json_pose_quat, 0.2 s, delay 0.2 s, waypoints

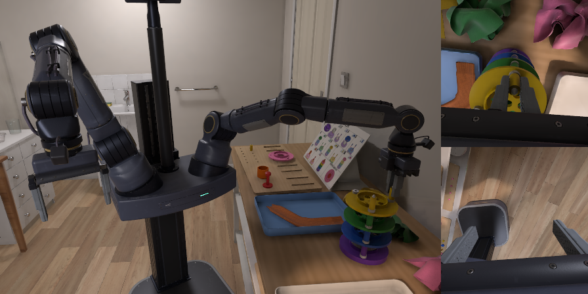R 410 -345 1098, 0 0 -100, 0 -100 0, 110. L 602 488 977, 0 1 -100, 91 -41 0, 14. Base. Camera 1019 -337 1410, -82 46 -34, 50 87 -3
{"right": {"position": [0.410, -0.345, 1.098], "rotation": [0.001, -1.000, 0.000, 0.001], "gripper": 0.110}, "left": {"position": [0.602, 0.488, 0.977], "rotation": [0.002, -0.839, -0.544, -0.002], "gripper": 0.014}, "base": [0.000, 0.000, 0.000]}

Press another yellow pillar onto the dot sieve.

{"right": {"position": [0.410, -0.344, 1.099]}, "left": {"position": [0.602, 0.487, 0.974], "rotation": [0.001, -0.841, -0.541, 0.001], "gripper": 0.028}}
